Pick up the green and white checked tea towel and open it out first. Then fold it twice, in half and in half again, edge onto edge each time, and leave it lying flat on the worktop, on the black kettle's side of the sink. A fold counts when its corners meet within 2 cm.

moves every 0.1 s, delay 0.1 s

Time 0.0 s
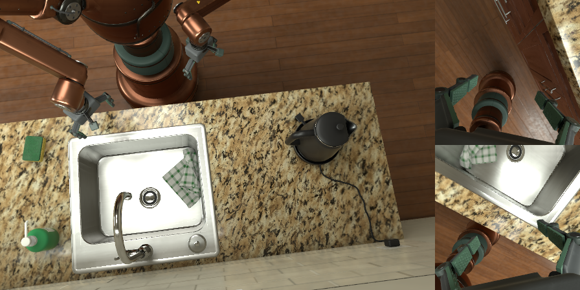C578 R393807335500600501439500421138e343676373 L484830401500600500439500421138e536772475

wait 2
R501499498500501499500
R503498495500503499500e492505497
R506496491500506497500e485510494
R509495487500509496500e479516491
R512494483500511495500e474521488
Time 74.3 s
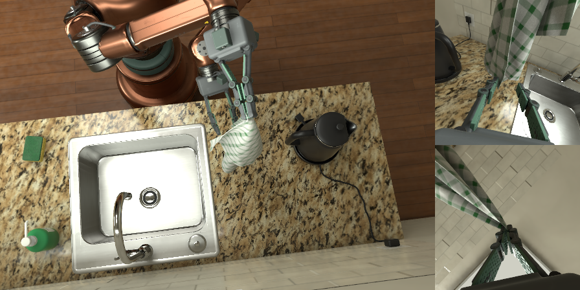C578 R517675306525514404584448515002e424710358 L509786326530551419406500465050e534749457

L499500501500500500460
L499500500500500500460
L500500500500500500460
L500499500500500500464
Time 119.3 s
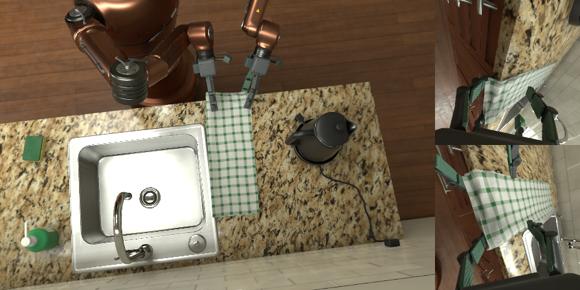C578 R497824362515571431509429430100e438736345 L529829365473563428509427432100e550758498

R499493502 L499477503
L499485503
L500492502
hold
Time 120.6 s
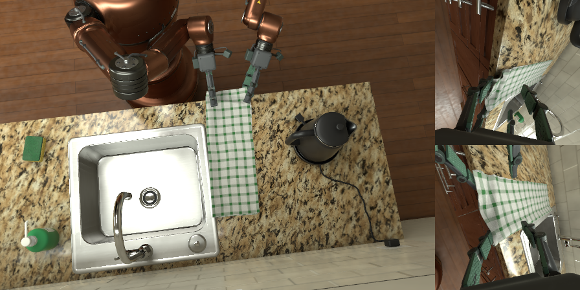C578 R497822365515570430509429430069e439734347 L529822368473564428509427432071e550754502

R498505509500500500470 L499505509500500500468
R498505509 L499505509
R499505509500500500460 L499505510500500500460
R499505509500500500467 L499505509500500500465
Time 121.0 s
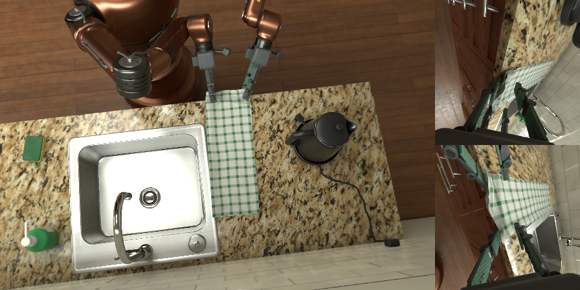C578 R496823367515570430509429430033e441734348 L529823371473564428509427432035e550754505

R499505510 L499506509
R499505509 L498506509
R498506509 L499506509
R499505507 L499505508
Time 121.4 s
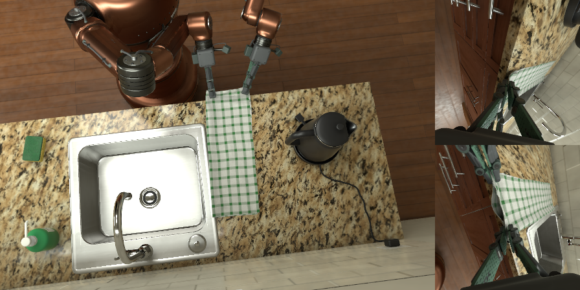C578 R496825370515570430509429430006e444735350 L529825374473564428509427432003e550755507

R499504506 L499504507
hold
R499501502 L499501502
hold
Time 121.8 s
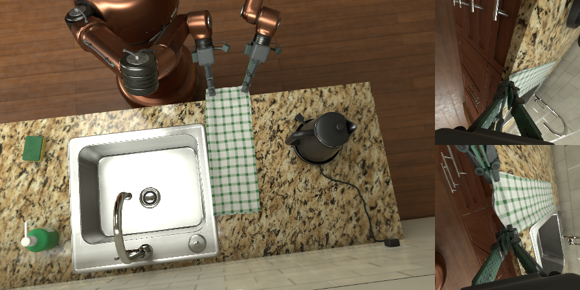C578 R496827372515570430509429430002e445736351 L529827377473564428509427432002e550755509

L500500500
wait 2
R500488500503499499500 L500488500502500500500
R500475500505498498500 L500475500504500500500
R500458499509498497500 L500458500506500499500e494479500
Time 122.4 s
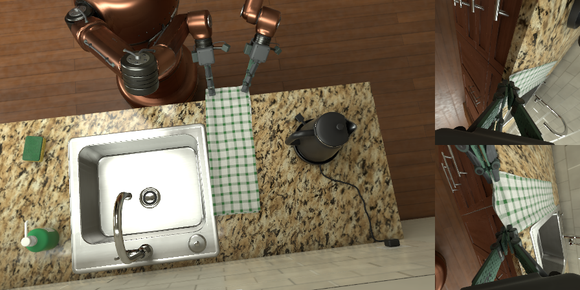C578 R495826373515570431509429430002e445736351 L529827377472564428509427432002e550755509

R500446499511497497500 L499446500508500499500e492473497
R500437499514497496500 L500437500510499500500e490469495
R501431499515496496500 L501431500511499500500e488466492
R500429499515496495500 L500429500511499500500e487467488
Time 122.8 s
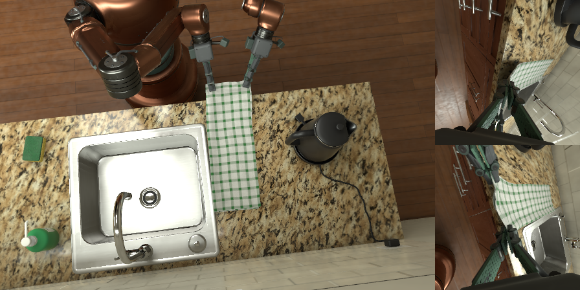C578 R496811372520577440509437423002e432728346 L529811376473569433509433427002e548747509

R501427498515496495500 L499427500511500500500e486467485
R501427499515496495500 L499427500511500500500e485468480
R501427499516496495500 L500427500511500500500e484469478
R501431499515497495500 L501430500511499500500e483471476
